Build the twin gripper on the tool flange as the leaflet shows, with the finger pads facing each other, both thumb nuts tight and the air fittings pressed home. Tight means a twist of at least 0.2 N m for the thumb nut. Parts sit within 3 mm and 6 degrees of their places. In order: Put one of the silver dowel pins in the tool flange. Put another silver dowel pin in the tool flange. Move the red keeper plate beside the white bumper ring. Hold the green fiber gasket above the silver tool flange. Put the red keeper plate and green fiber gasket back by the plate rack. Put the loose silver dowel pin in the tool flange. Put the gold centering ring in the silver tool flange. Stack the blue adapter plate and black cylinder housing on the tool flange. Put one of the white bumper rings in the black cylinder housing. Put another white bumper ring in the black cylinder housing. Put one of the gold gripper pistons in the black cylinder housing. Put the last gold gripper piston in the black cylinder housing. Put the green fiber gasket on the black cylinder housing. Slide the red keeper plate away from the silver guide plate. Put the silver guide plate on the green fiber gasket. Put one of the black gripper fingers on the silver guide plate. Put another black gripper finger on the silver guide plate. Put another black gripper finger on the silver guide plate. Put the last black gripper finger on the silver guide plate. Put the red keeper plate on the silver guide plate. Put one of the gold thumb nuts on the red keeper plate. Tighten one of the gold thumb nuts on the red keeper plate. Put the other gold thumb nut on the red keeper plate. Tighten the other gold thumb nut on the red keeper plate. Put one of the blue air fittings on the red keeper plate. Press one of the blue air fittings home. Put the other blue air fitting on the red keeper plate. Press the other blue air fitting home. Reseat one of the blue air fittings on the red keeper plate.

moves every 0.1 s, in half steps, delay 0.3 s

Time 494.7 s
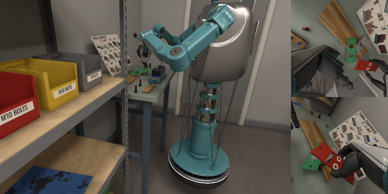C522 R502555607500600500401500484052t516513624i524580626m507580625e574535659 L508549561522517596516402513096t515512623i524396625m506394625e540534459

L501500502
L500500500
hold
hold
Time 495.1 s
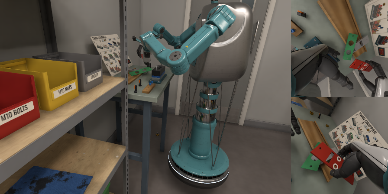C522 R502555607500600500401500484052t516513624i524580626m507580625e574535659 L508548566514510598501401510096t515512623i524396625m506394625e542538463

R502498499500502500500 L499502503t500497501i500503501m500504500
R504498498500504500500t500507499m499497499 L495504504t500492501i500509500m500509500
R505498497500506500500 L493506508t500489501i500511500m500512500
R506498499500508500500 L493508512t500488500i500510499m500512500
R506498499500510500500 L494508514t500489500i500510500m500512500
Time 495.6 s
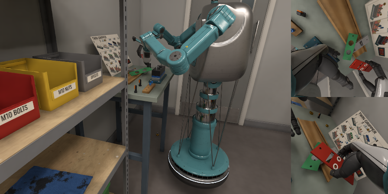C522 R503555607500600500401500485052t516513624i524580626m507580625e574535659 L508549566514510598501401510096t515511623i524397625m506395625e541538464

R507498497500510500500t500509500m500496500 L493508512t500488500i500513500m500512500
R507498497500510500500i500495500 L494508512t500486500i500513500m500512500
R507498497500510500500i500495499 L495510513t500488500i500511500m500512500
R506498499500510500500 L494508516t500489500i500505500m500512500
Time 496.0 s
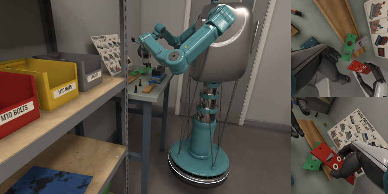C522 R504555607500600500400500492052t515513624i524580626m506580625e574535658 L506550569514510598501401510071t515497624i524412625m506411625e541538466

R506498499500510500500 L494508516t500492500i500505500m500505500
R508498498500510500500t500507499i500497500m500497499 L497506517t500498500i500504500m500504500
R507498497500510500500 L497506517t500497500i500504500m500502500
R507498497500510500500 L497506517i500502500m500503500
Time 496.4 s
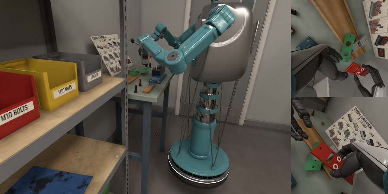C522 R505554606500600500400500499052t515513625i524580625m506580625e574536657 L505552572514510598501401510043t515482624i524424625m506425625e540539469

R506498499502510499500 L499506516t500499500m500501500
R506498499502510499500t500508499i500496499m500496499 L499506516t500496500i500502500m500502500
R505498497500508500500 L499506516t500499500i500501500m500499500
R505498497500506500500 L502504514i501500500
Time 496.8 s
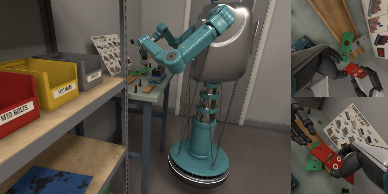C522 R507554606500600500400500507052t515513624i524580625m506580625e574537656 L505554575514510598502401510036t515479624i524428625m506428625e539539473

R505498497500506500500 L503502510t500501500i500499500m500499500
Rt501509499i499496500
hold
R501500502
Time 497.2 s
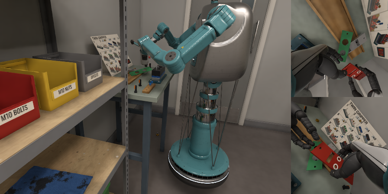C522 R508554606500600500401500513052t515513624i524580625m506580625e573538654 L505555579514510598501401510035t515478624i524429625m506428625e539540475

hold
L500500500
hold
L499500503
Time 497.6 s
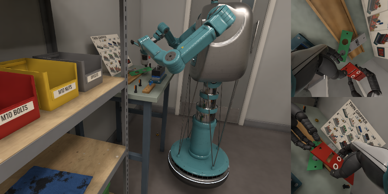C522 R509554606500600500401500514052t515513624i524580625m506580625e573538654 L505555579514510598501401510035t515478624i524428625m506428625e539540476

L502500508
L502500514
L502500519
Rt500508500i500495500 L502500519
L502502519
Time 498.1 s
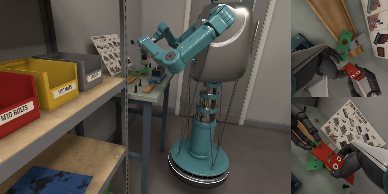C522 R509554606500600500401500514052t515513624i524580625m506580625e573538654 L505555580514510598501401510035t515478624i524428625m506428625e539540477

L502500517
L502500513
L502500508
hold
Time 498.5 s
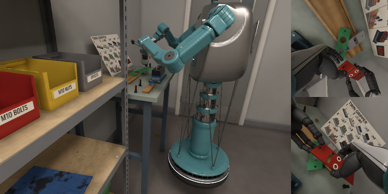C522 R509554606500600500401500514052t515513625i524580625m506580625e573538654 L505555584514510598501401510035t515478624i524428625m506428625e538540480

hold
Lt500497500i500503500m500503500
Lt500495500i500505500m500505500
Lt500495500i500505500m500505500
